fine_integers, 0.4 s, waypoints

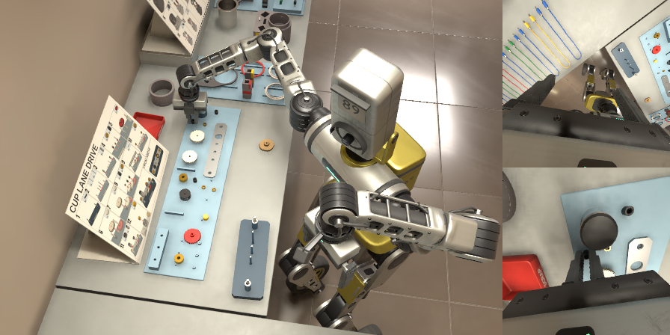R 240 -600 31, 0 0 -100, -82 57 0, 12. L 331 231 474, 0 0 -100, 0 -100 0, 110. Base. Camera 714 584 1482, -30 -50 -81, -85 52 -1
23994,-59987,3146,-14477,27856,-20,1179,33139,23114,47411,-31411,-4,2,11000,0,0,0

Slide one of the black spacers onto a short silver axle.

24305,-58505,10711,-14473,27860,-16,32,33117,23144,47413,-31414,-4,-2,11000,-7,-1,0
